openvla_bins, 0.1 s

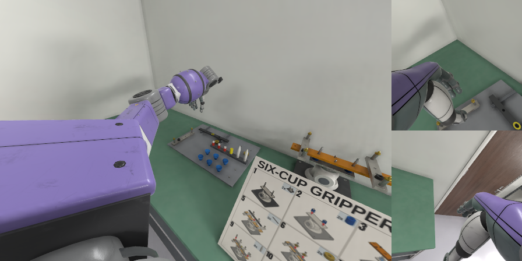R 460 216 -275, 0 85 52, 96 -15 25, 96, tips 15 -12 123, 21 106 124, 4 106 125, -13 107 122. L 14 -125 747, 11 77 63, 67 41 -61, 34, tips 15 -23 124, 24 -71 125, 6 -71 125, -10 -40 66. Base. Head 63 32. Camera 516, 0 -85 -52

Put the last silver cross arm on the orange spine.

128 128 128 128 128 128 255 128 128 128 128 128 128 128 128 128 128 128 128 128 128 128 128 128 128 91 128 128 128 128 128 128 128 128 128 128 128 128 127 130 135 128 128
